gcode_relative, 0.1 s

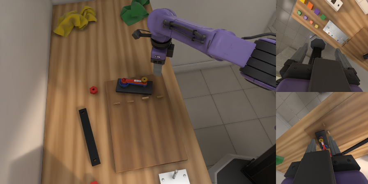R 295 -574 191, 0 0 -100, 76 65 0, 45. L 525 -21 346, 0 0 -100, 0 -100 0, 94. Base. Camera 681 -154 848, -32 -47 -82, -81 59 -2

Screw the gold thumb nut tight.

M2
